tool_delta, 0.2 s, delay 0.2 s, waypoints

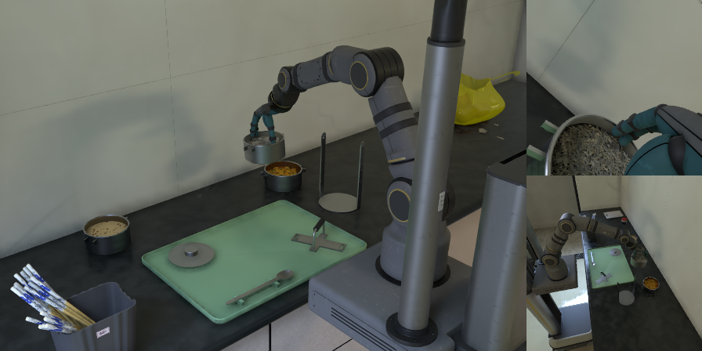R -1 619 1541, -2 100 1, -56 -2 83, 78, tips 11 -4 105, 20 87 105, 6 86 106. Base. Camera 819, 0 43 90, 100 1 0

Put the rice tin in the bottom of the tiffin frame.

R453471430500498551503t502470484i501509496m498527490 B501500500
